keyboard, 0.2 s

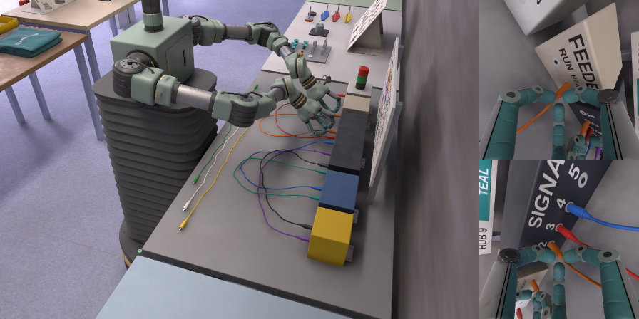R 345 848 1252, 73 66 -17, -60 74 28, 13, tips 0 -15 132, 13 8 133, -12 7 133. L 388 851 1370, 64 70 -31, 69 -71 -17, 13, tips 0 15 133, 13 -7 132, -13 -8 132. Base. Camera 896, 0 62 78, 100 -1 0

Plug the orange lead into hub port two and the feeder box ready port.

R> a25 r24 s15 e4 j1 L> a12 r18 w3 q3
